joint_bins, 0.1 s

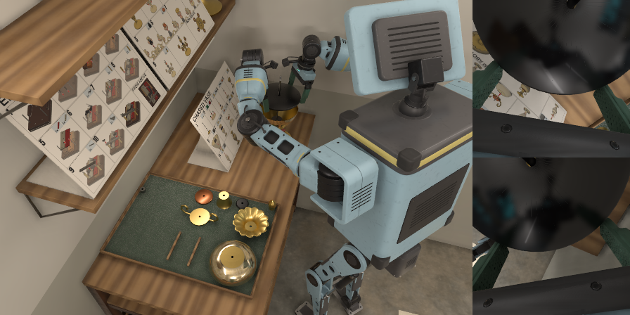R joints 86 16 -67 72 77 -95 -25, 545 -61 265, 4 18 -98, 97 -22 0, 110. L joints 86 11 -60 54 74 -100 -64, 580 94 265, -4 -18 -98, -97 22 0, 110. Torso joints 517. Base. Camera -424 819 1274, 58 -35 -74, -52 -85 -1

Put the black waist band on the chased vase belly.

127 128 128 128 128 129 128 254 127 128 128 128 128 129 128 254 128 128 128 128
